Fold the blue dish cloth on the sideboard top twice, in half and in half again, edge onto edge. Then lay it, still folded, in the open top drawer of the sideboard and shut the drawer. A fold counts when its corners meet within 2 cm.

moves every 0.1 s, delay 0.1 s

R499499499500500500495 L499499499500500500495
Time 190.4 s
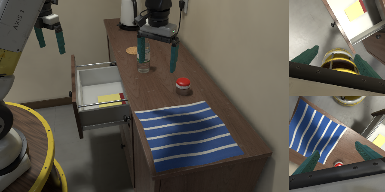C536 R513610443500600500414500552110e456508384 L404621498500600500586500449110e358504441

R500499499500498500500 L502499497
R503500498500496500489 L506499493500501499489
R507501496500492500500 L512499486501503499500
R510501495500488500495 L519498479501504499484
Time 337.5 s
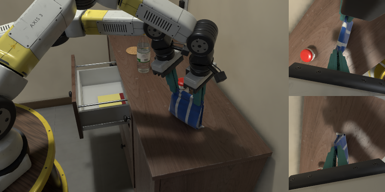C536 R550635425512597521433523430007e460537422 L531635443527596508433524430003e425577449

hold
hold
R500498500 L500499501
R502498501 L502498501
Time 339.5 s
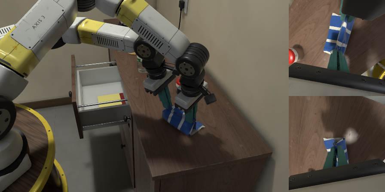C536 R542650416512597521433523430007e461539422 L523650434528596508433525430003e420583456

R489512490 L489512490
R491510491 L491510492
R493507494 L493508494
R496504496 L495504496
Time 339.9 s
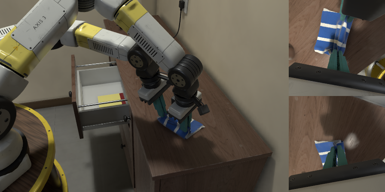C536 R538656412512597521433523430007e462539422 L519656430527596508433525430003e419584458

R497501497 L497501498e500506501
hold
R499499500
R499499500
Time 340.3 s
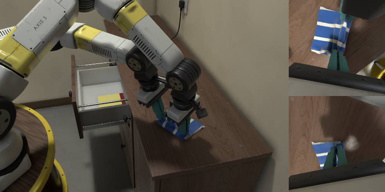C536 R537657411512597521433523430007e462539422 L518657430527596507433524430003e419585458

R499498500 L499498500
R500493501499500500500 L500493501499501500500
R501486502497500499500 L502486503497501499500
R503475504495501499500 L503475505495501498500
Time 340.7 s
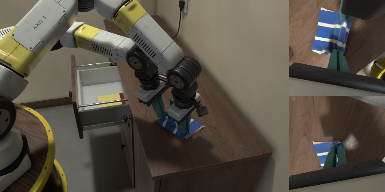C536 R538654411512597519433522429007e460538422 L519654430528596505433523430003e418584459

R504466507494502499500 L504465507494502498500e496492504
R499461506494503499500 L500460507494503500500e496490503
R492459504495503500500 L494458506495503501500e495485503
R484457502497504502500 L487456504497504501500e493481504
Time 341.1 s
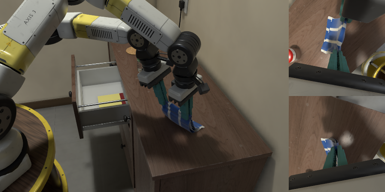C536 R538638414514599510430517431007e450533425 L520637433528596496430517431003e416578461

R478457500498505503500 L480458503499505503500e492480505
R473460501499505503500 L476460505500505503500e490480506
R470465505500505503500 L474465508501506503500e488483508
R466474513500506503500 L471474516501506503500e483488513
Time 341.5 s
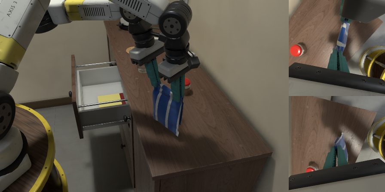C536 R527620415510599508424513436007e437525424 L510620436524597493424514436003e411569465

R462483521501507503500 L468483524500507503500e477493519
R458491528501507502500 L464490532500507502500e472498524
R457495531500507501500 L463495535500508501500e469502525
R456497533500508502500 L463497536501508501500e468503524
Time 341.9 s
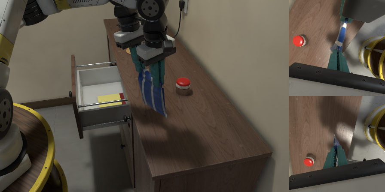C536 R509615427508599508417511445007e419523428 L495615449521597491417513445003e398568475

R456497533501508502500 L463497536501507502500e468503521
R457497533501507501500 L462497536501508502500e468502519
R457498533501507501500 L463498536501508501500e468503517
R460500534501507501500 L466500537501507501500e470505515
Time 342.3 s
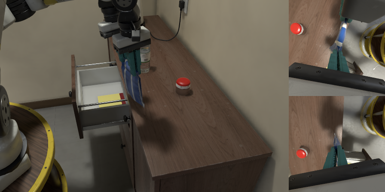C536 R490614442508599508411510455007e399526430 L479614466518598490411512456003e383568484

R464504536501507501500 L470503538501506501500e473507513
R471509539501506500500 L476510541501506500500e476510511
R477514542501504499500 L481515544501505498500e478514510
R481518544502503498500 L484518546502504498500e481516509
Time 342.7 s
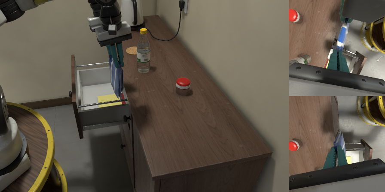C536 R477618460509599508408511464007e387534434 L468618484518598490408513464003e371573489

R482520545502503498500 L486520547502503498500
R483521545502504497500e488529514 L487521546502503497500
R484521545502504497500e489531514 L487520546502504497500
R484521545502503497500e492530513 L487520546502504497500
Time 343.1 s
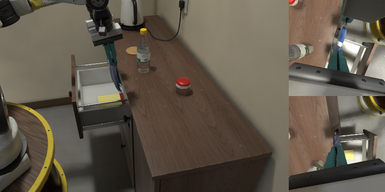C536 R469628480513599509406516469006e380546439 L462628506521597491406517469003e364579492

R485521544502503497490e495529512 L488522545502503497500
R487525538502503497500e497529512 L489526539502503497500
R491531531502502497500e499529511 L492531531502502497500
R496538521502501497500e500530510 L495537522502501497500
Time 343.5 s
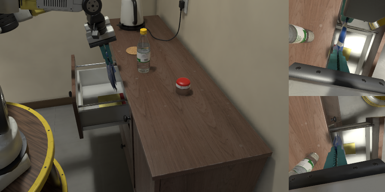C536 R463640498518598510406520473005e377558444 L457640523525596491406522474003e361587493

R499543513502501497500e500531510 L499542514502500497500
R501545509502500497500e500531509 L501545509501500497500
R502544507502500497500 L500544508501500497500
R501541505501500497500 L500540505501500497500
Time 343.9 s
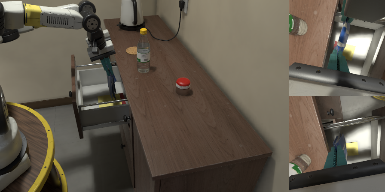C536 R463660503522597512407525474005e377571447 L457660529529595492407526475003e359598493

R501538503501500498500 L501535502501500498500e500524497
R501533500501500498500 L501531501501500498500
R501528499 L501526500
R501520499 L500518499
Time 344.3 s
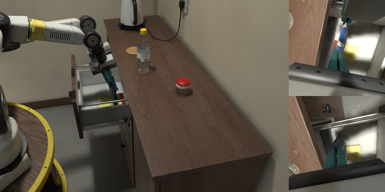C536 R463675505525596512407528474005e377580449 L457674530532595493408529475003e358607492

R501513498 L500511499
R500505498
hold
R500499499 L500499499
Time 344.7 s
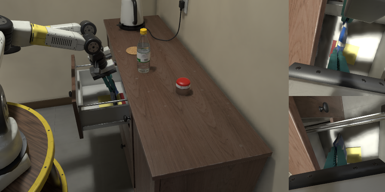C536 R463679504525596513407528474005e377582449 L457677530532595493408529475003e359608492

hold
hold
hold
R501499498 L501498498
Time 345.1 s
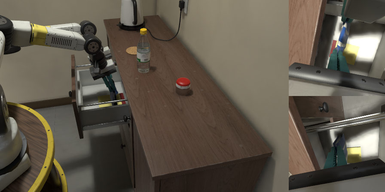C536 R463679504525596513407528474005e377582449 L457677530532595493408529475003e359608492

R502499498 L502498498
hold
hold
hold
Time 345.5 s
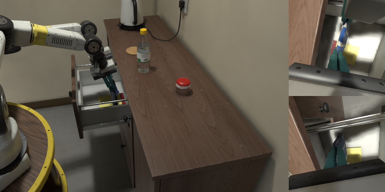C536 R464679504525596512407528474005e378582449 L458677530532595493408529475003e359608492

hold
hold
hold
hold
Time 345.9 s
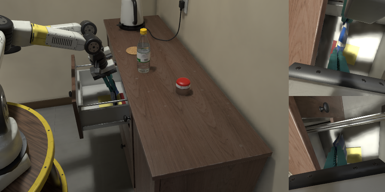C536 R464679504525596512407528474005e378582449 L458677530532595493408529475003e359608492

hold
hold
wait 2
R500502498 L500501499
R500505498 L500504499
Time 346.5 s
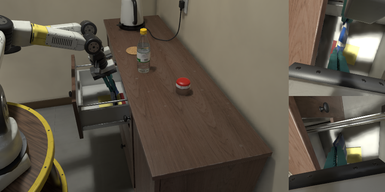C536 R463679504525596513407528474005e378582449 L457678530532595493408529475003e359608492

R500509498 L500508499
R500511498 L499510499e501510498
R499513498 L497511498
R497513498e499514500 L496511498
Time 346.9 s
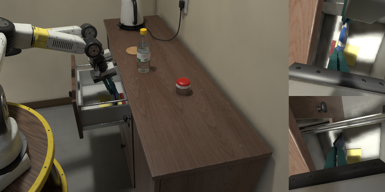C536 R463684504525596512407527474005e378585450 L457682530532595493408529475003e359611491

R497512498500500499500e498513500 L496510498
R498510498500499499500e500509500 L495508498501499499500
R499508498e502506501 L496505498
R500506498501499500500e503505501 L497504498500498500500
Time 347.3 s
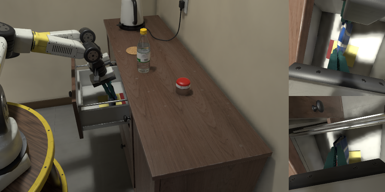C536 R462689504526596513408528473005e377589449 L455686530533594494408530474003e356614491

R501504499501499500500
R501502499500499500500 L499501499
R501501499
hold
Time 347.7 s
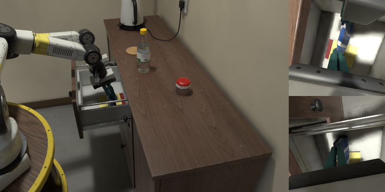C536 R462691504525596513408528472005e378590450 L455687529532594494409530472003e356614491

R501499498
hold
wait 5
Le504507498
Le504513496
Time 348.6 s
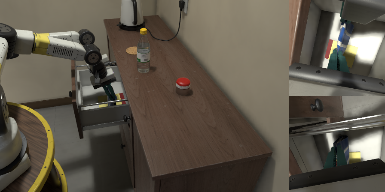C536 R462691504525596514408528472005e378589450 L455687529532594494409530473003e356615491

Le504515495
R499499498
R496499498500501500500 L498499499
R492499497500502500500 L496499498500502500500
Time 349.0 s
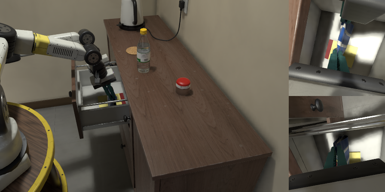C536 R462691504525596513408528472005e377589449 L454687529532594494409530472003e356619490

R489499496500503500500 L494499497500503500500
R488499496500503500500 L493499497500503500500
R487499496500503500500 L493499498500503500500
R489499496500503500500 L495499498501503500500
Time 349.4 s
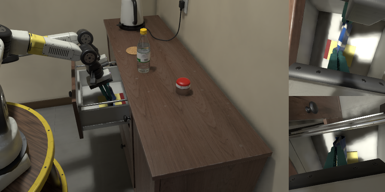C536 R457691503526596512407528476005e372589448 L452687529532594492408529476003e353619490

R493499497500502500500 L496499498501502500500
R497499498 L498499499500501500500
Le504504498
R500499498
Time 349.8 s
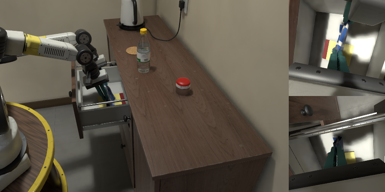C536 R454690502526596512407528478005e371589447 L450687528532594492407530479003e352620490

L500499498
hold
hold
hold
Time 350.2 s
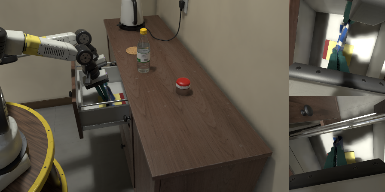C536 R454690502526596512407528478005e371589447 L450687528532594492407529479003e352620490

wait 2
R502499499 L500499499500499500500
R505499499500498500500 L501499499500498500500
R510499500500496500500 L502499498501496500500
R513499500500495500500 L502499497501494500500
R514500500500494500500 L501499496500494500500
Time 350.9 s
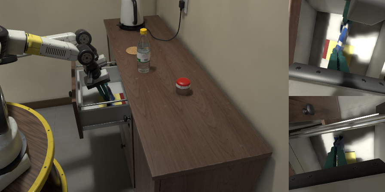C536 R457690502525596512408528474005e374588448 L451687528532595494408529474003e352620490

R513500500501493500500 L501499496500494500500e499497501
R510501500500495500500 L500500497500495500500e498494502
R505502499500497500500 L498502497500496500500e499495502
R499505498500498501500 L495504497500498501500
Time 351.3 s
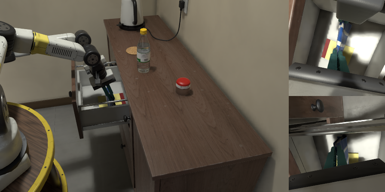C536 R462691503524596515410528466005e378588450 L451688527532595496410529466003e350618490

R494508497500499502500 L492506497500500502500
R490510496499500502500e500509500 L490510497499500503500
R487512495499501503500e500509500 L488513497498501504500
R485514494498502505500e503508501 L487515497498502505500
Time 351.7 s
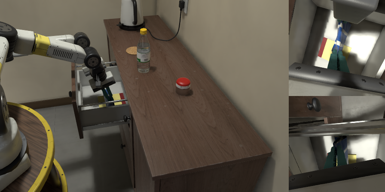C536 R459695502521597514410525465005e378590450 L447692526529596495410526465003e349619490

R484516494498502506500e505507502 L487516496499502506500
R484517494498502507500e507507502 L487517496499502507500
R483517494498502507500 L487518496498502507500
R484517494498502508500 L487518497498501508500
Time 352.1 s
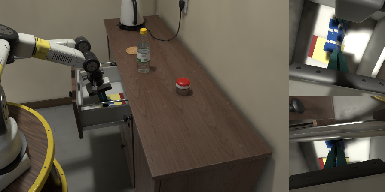C536 R451703500512599511407515467005e379592450 L441700525520598492407516468003e351621490

R485517495498501508500 L487518497498501508500
R487516496498501508500 L488517497498501507500
R490513496498501507500 L490514497498501507500
R493509496498500505500 L493510497499501505500
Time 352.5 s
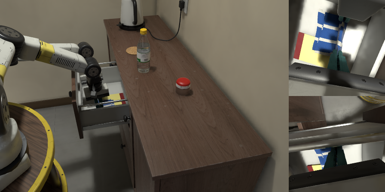C536 R445710499501600507405503469005e384594451 L436708524509599488405505469003e356622489

R495505497499500503500 L496506498500500503500e508506497
R497502498 L497502499
L499500499500500501500
hold
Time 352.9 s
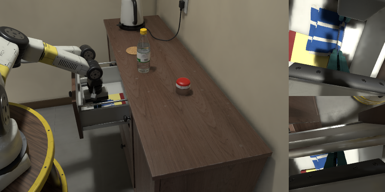C536 R443712498497600506405499469005e385595452 L434711523505599487405501469003e357623488

hold
R502497499500500499500 L501496500501500499500
R504494500501500498500 L503493500501500498500
R508490501501499496500 L506488501501500496500
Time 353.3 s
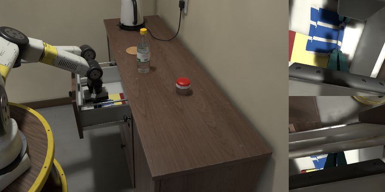C536 R444712498498600506405500469005e384594451 L435710523506599487405502469003e357622488

R511486501501499494500 L510484501502499494500
R513482502502499492500 L512481502503499492500
R516481502503499492500e490498497 L513479502503499492500
R517480503503499492500 L514478502502499492500
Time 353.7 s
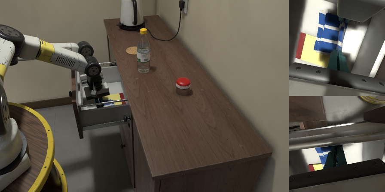C536 R448705499508599509406510468005e380592450 L439703524515598490406512468003e352620490

R518481503502499492500 L515479502502499492500e495500501
R518481504502498493500 L515480503502498493500e497500500
R517483503502499494500 L514482502502498494500e500498501
R516484503502499495500 L514483502502499495500e503497501
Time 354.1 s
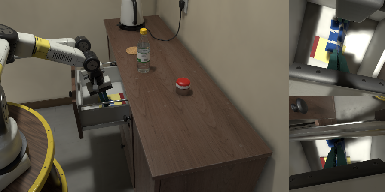C536 R456697501518598513408521466005e378590450 L446694526526596494409523466003e350619490

R515486502501499496500 L513485502502500496500e505498500
R513489501501500497500 L512488502501500497500
R510491501501501497500 L510491501501500498500
R507493500 L507494501
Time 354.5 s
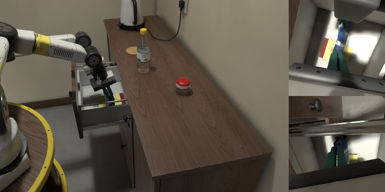C536 R462692503523596515410527466005e379589450 L451689527531595496410528466003e351618490

R504496499 L504496500501500499500
R502498499 L502497499
hold
hold
